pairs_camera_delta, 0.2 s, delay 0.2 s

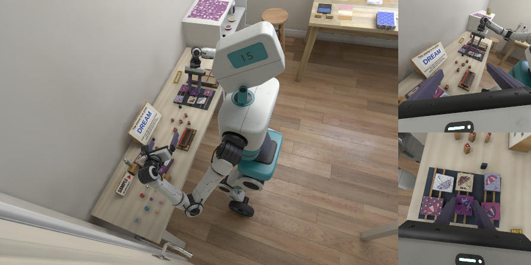R -32 -282 1538, -5 84 54, -92 -24 29, 51. L -169 32 1100, 11 -51 85, 90 -31 -31, 128. Base. Camera 1181, -12 -52 -85

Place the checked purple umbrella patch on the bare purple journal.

R: position x=+0 y=-51 z=-10 rotation rx=+2.5 ry=+9.3 rz=+14.1 grip=-7 | base forward=+0 left=+0 turn_left=+0.0
